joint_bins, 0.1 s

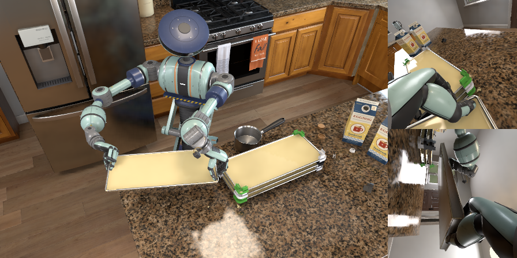R joints 89 29 -85 58 -8 30 38, 792 -60 143, 84 43 -33, -27 86 44, 0, tips 14 39 125, 17 49 125, 6 45 63, -10 43 55. L joints 85 -7 29 48 -77 -117 80, 655 382 135, 16 3 -99, 48 -88 5, 0, tips 51 -27 119, 20 -42 116, 5 -43 113, -11 -43 112. Torso joints 296. Camera 1495 622 1168, -69 -28 -67, -36 93 -2

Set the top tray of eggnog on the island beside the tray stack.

128 128 128 127 128 128 128 0 128 128 128 128 128 128 128 128 128 128 128 128 129 128 128 125 129 128 130 1 128 128 128 128 128 128 128 128 128 128 128 128 128
